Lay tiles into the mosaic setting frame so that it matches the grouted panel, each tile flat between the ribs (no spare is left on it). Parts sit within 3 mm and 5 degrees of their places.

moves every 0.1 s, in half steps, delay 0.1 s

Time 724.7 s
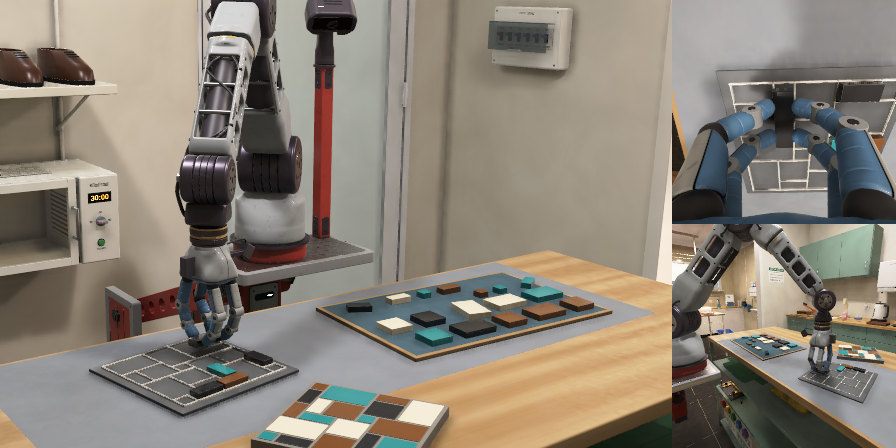C513 R450630610500600500574500433016t518484646i518516645m482516646r482484646e458503678

R501510499
R500512500
R500514500
R500512500
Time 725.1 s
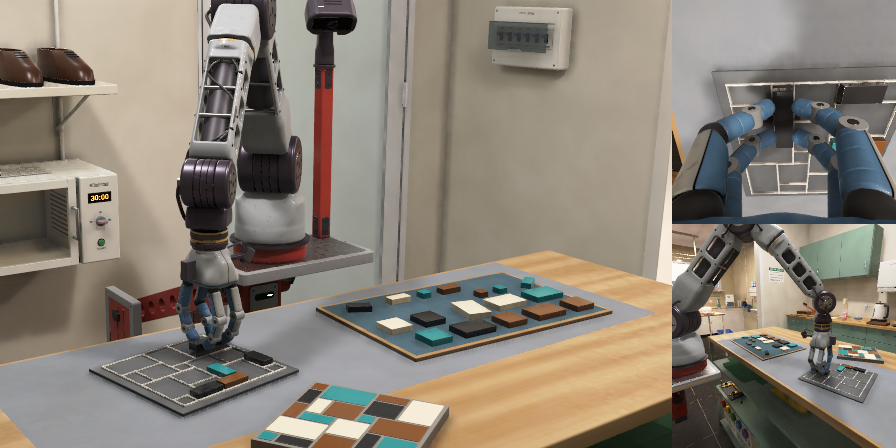C513 R450632609500600500574500433016t518484646i518516645m482516646r482484646e457504677

R500508500
R500504500
hold
hold
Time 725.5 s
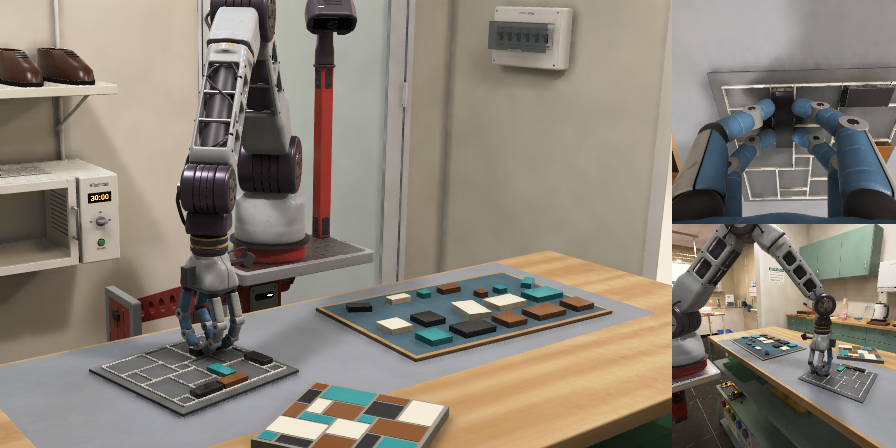C513 R450634609500600500574500433016t518484646i518516645m482516645r482484646e457504676

Rt500504498i500495498m500495498r500506498
Rt500501500i500499500m500500501r500501500
Rt500499500i500501500m500501500r500499500
hold
Rt500499500i500501500m500501500r500499500
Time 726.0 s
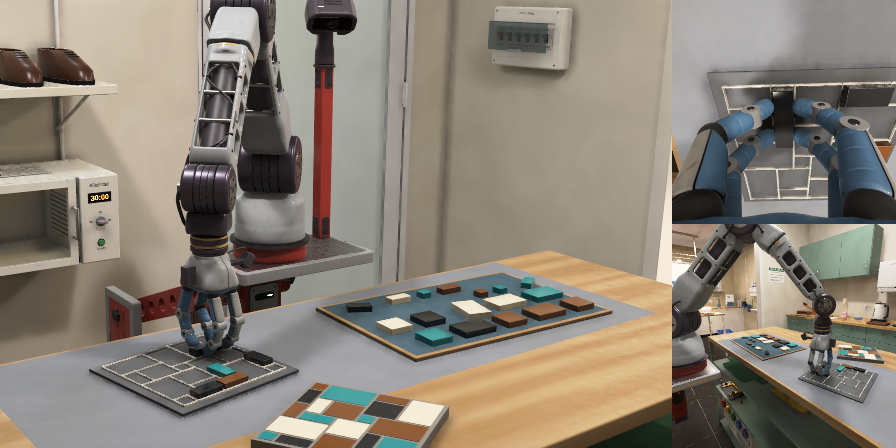C513 R450634609500600500574500433019t518482646i518517646m482517646r482482646e457504676

Rt500499500i500501500m500501500r500499500
Rt500496500i500504500m500504500r500496500
hold
hold
